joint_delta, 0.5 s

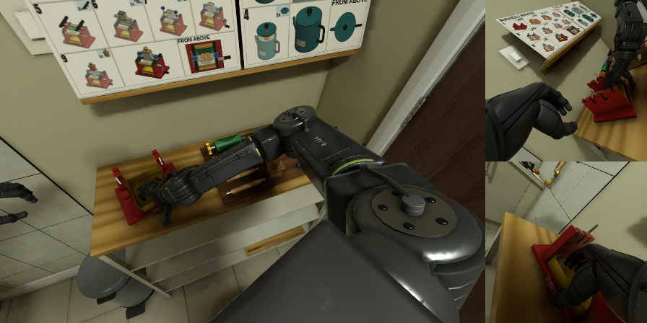R joints 67 35 -101 104 12 -45 74, 528 -33 36, 22 10 -97, 84 48 24, 58, tips 13 4 104, 17 75 106, 4 75 105, -10 75 102, -23 77 91. L joints 75 62 -85 95 133 -31 -58, 568 184 199, 23 -39 -89, -45 77 -46, 20, tips 12 -23 104, 18 -56 105, 3 -55 105, -10 -56 102, -23 -58 92. Torso joints 739. Base. Head -38 50. Camera 115 -47 605, 51 -40 -76, -62 -79 0

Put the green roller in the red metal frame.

R633581519614675425458500t500500500i500500500m500500500r500500500l500499500 L498499500500501501498501t500500500i500500500m500500500r500499500l500499500 T502 B500500500 E500500
